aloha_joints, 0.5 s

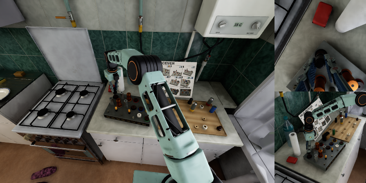R joints -27 57 12 55 -9 61 -10, 612 381 141, 10 10 -99, 73 -69 0, 23. Torso joints 432. Base. Camera 2 143 713, 72 7 -69, 10 -100 0
[-0.469, 0.996, 0.211, 0.964, -0.163, 1.060, -0.170, 0.17, 0.432, 0.000, 0.000, 0.000]

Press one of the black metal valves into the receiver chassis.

[-0.468, 1.021, 0.212, 0.969, -0.166, 1.030, -0.182, 0.00, 0.432, 0.000, 0.000, 0.000]
